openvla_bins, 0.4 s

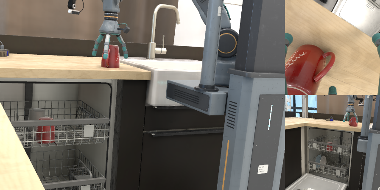R -148 -175 1647, -8 98 17, -90 1 -44, 142, tips 0 -82 147, 71 41 147, -71 41 147. Camera 514, 8 -98 -17

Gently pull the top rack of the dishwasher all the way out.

126 128 119 129 134 132 223 128 138 128 120 123 128 136 123 128
